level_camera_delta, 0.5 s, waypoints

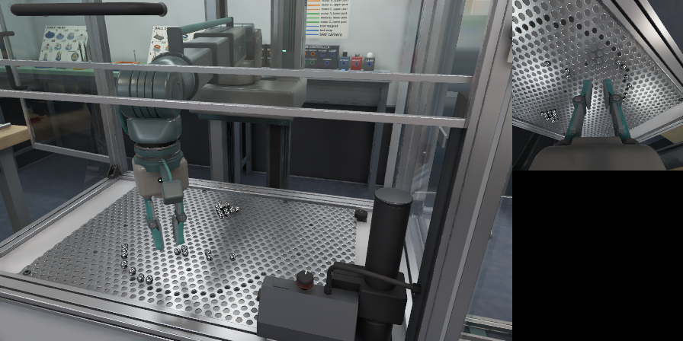R -141 322 489, 0 100 0, -90 0 -43, 19. Camera 382, 0 39 92, 100 0 0

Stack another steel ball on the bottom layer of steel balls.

R481508451499476500501
